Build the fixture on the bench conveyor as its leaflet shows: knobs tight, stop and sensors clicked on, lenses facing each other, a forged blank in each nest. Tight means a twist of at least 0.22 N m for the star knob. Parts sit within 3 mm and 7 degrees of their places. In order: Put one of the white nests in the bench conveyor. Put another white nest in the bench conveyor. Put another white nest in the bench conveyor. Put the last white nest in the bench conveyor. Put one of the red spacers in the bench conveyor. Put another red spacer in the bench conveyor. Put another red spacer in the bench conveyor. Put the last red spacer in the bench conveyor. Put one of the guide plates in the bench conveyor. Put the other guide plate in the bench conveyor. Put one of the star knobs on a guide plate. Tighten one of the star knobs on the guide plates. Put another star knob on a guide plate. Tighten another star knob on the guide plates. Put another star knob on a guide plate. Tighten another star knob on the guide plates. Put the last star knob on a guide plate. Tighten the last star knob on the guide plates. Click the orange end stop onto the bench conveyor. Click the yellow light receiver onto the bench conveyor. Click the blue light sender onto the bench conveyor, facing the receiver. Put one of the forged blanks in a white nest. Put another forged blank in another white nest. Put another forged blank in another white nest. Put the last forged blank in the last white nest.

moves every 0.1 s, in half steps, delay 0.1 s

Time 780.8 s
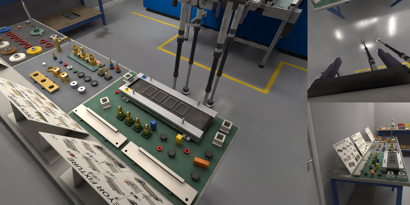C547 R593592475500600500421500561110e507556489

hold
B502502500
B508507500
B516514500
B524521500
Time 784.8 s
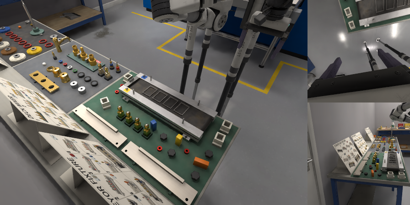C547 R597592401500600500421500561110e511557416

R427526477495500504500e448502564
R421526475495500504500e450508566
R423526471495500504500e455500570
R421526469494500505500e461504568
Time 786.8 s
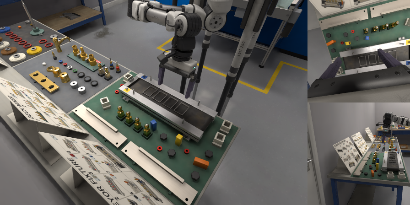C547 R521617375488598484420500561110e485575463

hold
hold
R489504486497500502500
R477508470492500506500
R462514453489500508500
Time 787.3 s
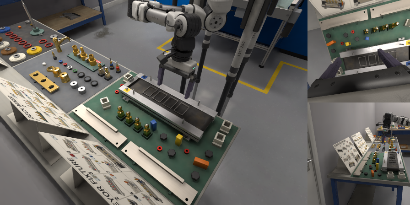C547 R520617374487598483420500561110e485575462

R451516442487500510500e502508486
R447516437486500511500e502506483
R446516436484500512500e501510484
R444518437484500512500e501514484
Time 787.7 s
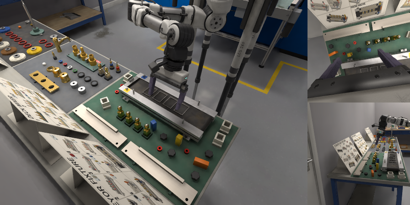C547 R510620362480595475420500561110e485577459

R443520438484500512500e501518484
R444516437484500512500e503518480
R447512437484500512500e503516480
R456512448487500510500e502514483
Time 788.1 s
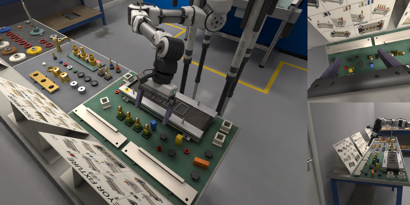C547 R498624349473589465420500561110e485580455

R468508461489500506500e502510489
R484504479492500503500
hold
hold
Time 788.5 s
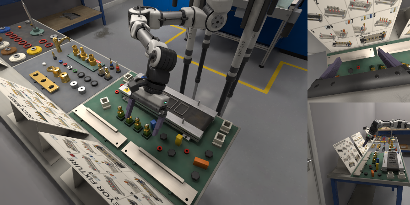C547 R491626340468585458420500561110e486582452

hold
R489502488497500502500
R478504474492500506500
R463506458487500510500
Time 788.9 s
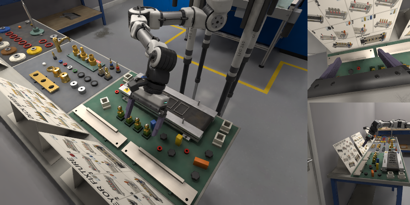C547 R490626339467584457420500561110e486584451

R452504446484500512500e505510481
R445506441484500512500e506512475
R444504440483500513500e506518475
R446502438483500513500e508518474
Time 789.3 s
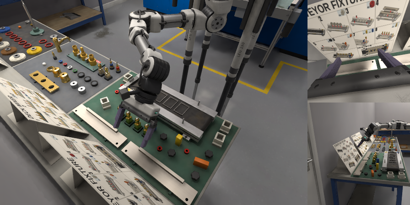C547 R481627329461577449421500561110e487586448

R448506442483500513500e508520471
R458504452486500511500
R472502466489500508500
R487500483
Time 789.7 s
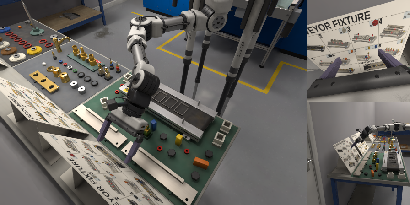C547 R469628316454566441421500561110e489590441

hold
hold
hold
R497504515503496498500
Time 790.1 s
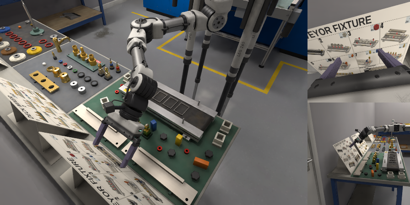C547 R468628315454565439420500561110e489591441

R494506535509492496497
R491508557515486493500
R490510573520480490495e480484560
R487516582523478490505e481486565
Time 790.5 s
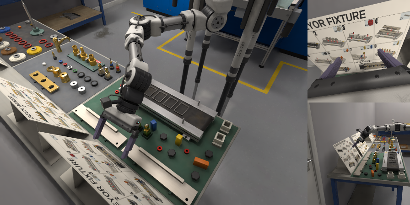C547 R467630324461571441416498554110e487590447

R484518585523480490500
R486518584522480489500
R486516584522478489497e492490556
R486514584524478489500
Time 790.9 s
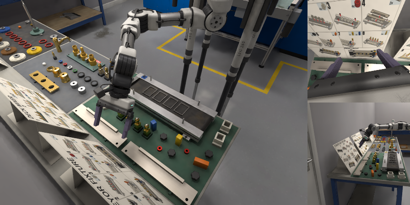C547 R464633342475582448409497540102e484588461

R485512582524480489500
R483512581523480490500
R481512580523478490496
R477518578521476494500e500498533
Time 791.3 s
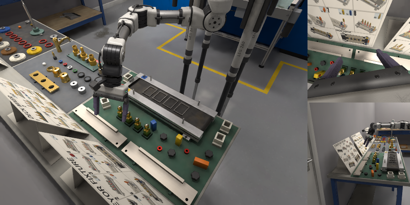C547 R461636359488591460403499525098e483587471

R471528575519476498500e501500534
R466532571518474501500e501504532
R467530568517472502495
R465532569517474502500
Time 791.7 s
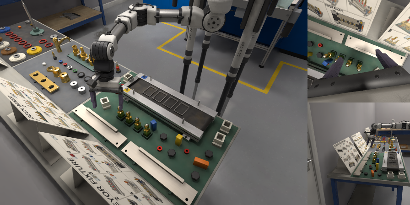C547 R454641375496596471400498506093e483587478

R465534569517474502500
R464530568516474501500e501500522
R468528567516474501495
R469528569517472502500
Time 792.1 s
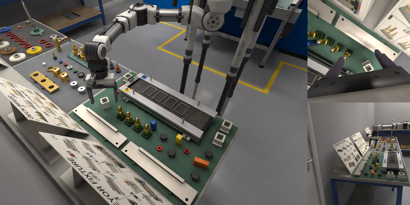C547 R446648392500599483401497483088e484589484

R468530570517472502500
R465530569517474502500
R463526566517474502497e500494510
R470522553514478502500
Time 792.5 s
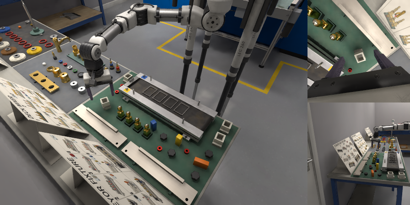C547 R439655407501600495407499463085e484589487

R479516539510486503500
R489510518506494501500
R496504505503498500500
hold
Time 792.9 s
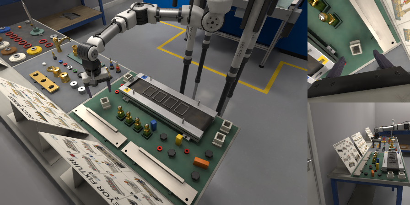C547 R436657412500600500410500457085e484589488

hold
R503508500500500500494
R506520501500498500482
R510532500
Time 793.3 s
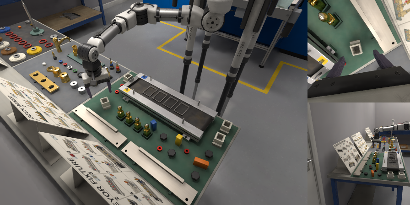C547 R437659412500600500410500456085e484590488

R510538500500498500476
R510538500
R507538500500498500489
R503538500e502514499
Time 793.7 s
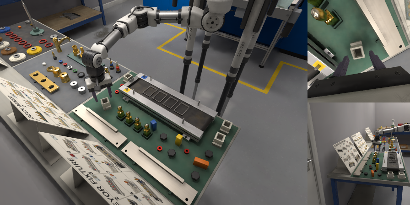C547 R439666412500600500410500456058e484594488

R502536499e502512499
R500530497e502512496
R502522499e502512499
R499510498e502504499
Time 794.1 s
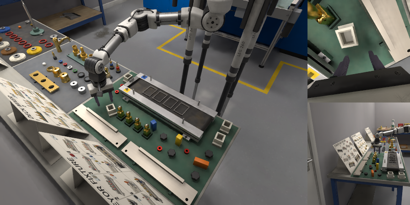C547 R439673411500600500411500455058e485597487

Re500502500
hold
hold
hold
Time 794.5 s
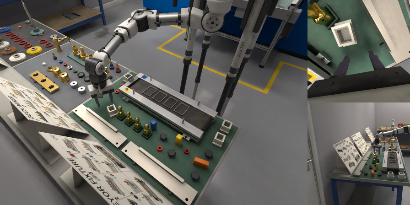C547 R439674411500600500411500455058e484598487

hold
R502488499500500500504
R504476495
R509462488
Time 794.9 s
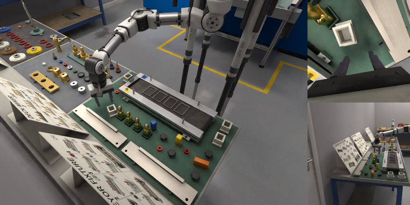C547 R439672411500600500411500455058e484597487

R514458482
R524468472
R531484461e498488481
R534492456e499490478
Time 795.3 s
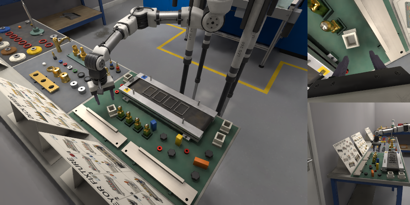C547 R443665406500600500411500455062e484594486

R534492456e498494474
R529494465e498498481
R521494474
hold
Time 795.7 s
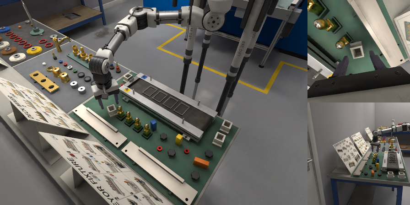C547 R449664398500600500411500455062e483592481

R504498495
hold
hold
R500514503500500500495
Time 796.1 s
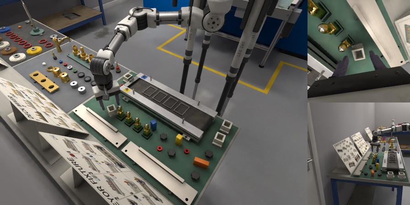C547 R450663397500600500411500455062e483593480

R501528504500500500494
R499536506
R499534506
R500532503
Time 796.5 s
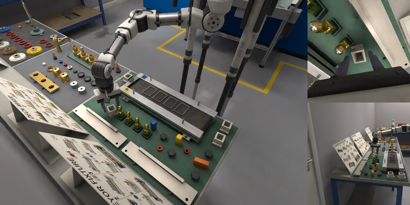C547 R450669398500600501411500455056e483595480

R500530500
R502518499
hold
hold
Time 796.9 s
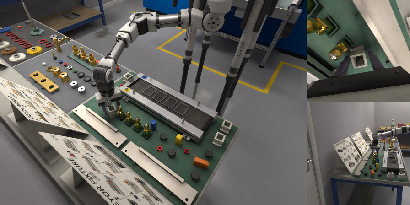C547 R451674398500600500411500455056e484599480

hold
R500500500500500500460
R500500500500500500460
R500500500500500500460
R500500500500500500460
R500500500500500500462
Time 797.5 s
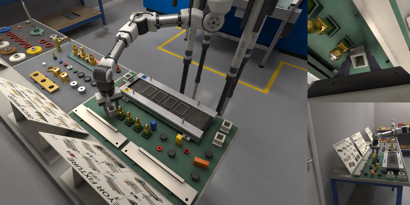C547 R451674398500600500411500455037e484599480

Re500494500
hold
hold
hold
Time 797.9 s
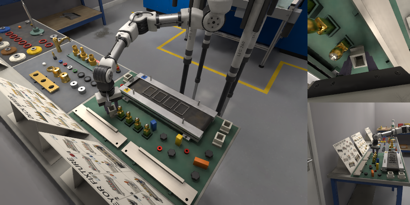C547 R451674398500600501411500455037e484598480

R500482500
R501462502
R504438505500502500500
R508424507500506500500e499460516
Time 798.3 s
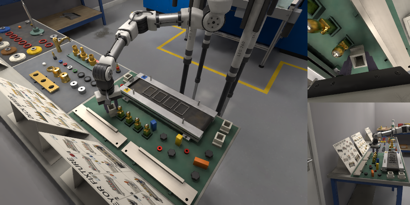C547 R451669398500600500411500455037e484595481

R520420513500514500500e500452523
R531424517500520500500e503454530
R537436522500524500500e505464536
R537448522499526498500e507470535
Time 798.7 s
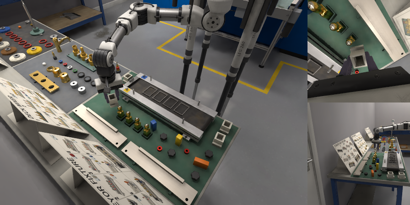C547 R455654400499600500407499464037e484587486

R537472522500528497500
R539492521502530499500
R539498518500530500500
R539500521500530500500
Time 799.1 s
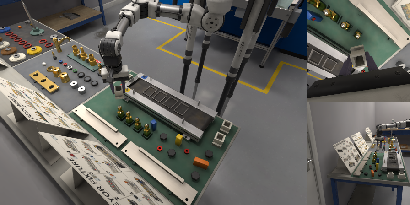C547 R463647405500600500401500484037e485583492

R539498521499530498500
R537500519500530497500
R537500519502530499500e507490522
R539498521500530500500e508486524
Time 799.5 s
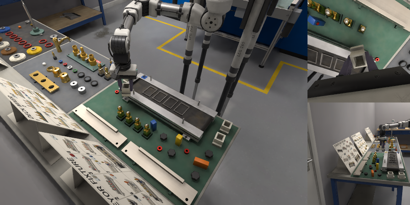C547 R471647409500600500400500506037e487583498

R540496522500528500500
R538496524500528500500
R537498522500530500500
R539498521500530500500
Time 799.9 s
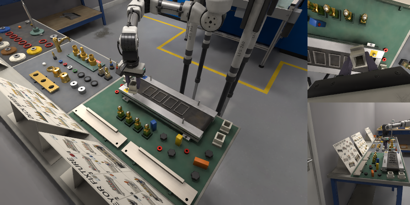C547 R479647414499600500404499528037e489581504

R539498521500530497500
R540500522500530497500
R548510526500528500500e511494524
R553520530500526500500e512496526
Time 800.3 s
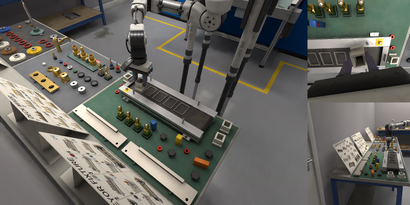C547 R489647419500600500414500551037e491580510

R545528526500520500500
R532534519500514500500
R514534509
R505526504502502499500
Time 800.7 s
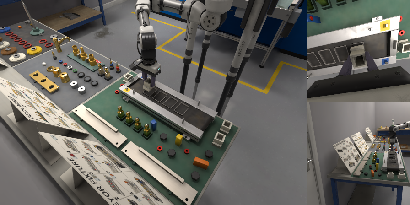C547 R497653424499600500422500562037e493583514

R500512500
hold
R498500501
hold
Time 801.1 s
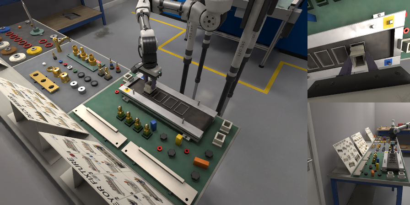C547 R497656424500600501422500562037e492583513

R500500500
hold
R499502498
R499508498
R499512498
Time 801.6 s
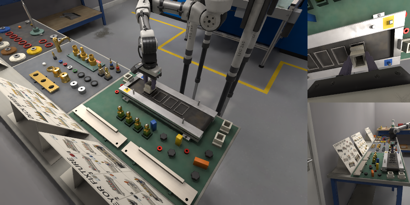C547 R497656424500600501422500562037e492584513

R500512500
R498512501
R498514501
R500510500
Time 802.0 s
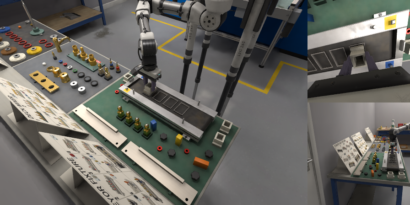C547 R497659424500600501422500562037e492586513

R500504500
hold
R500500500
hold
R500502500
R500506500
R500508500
